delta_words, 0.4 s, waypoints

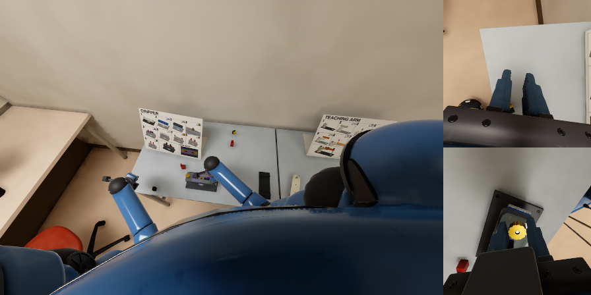R -45 857 274, 0 100 0, 43 0 -90, 30. L -500 821 248, -31 88 36, 44 -20 87, 21. Base. Head -16 60. Camera 948, 0 87 50, 100 0 0

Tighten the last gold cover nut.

R up 9 tipaway 0 open 1 L right 0 B500500500
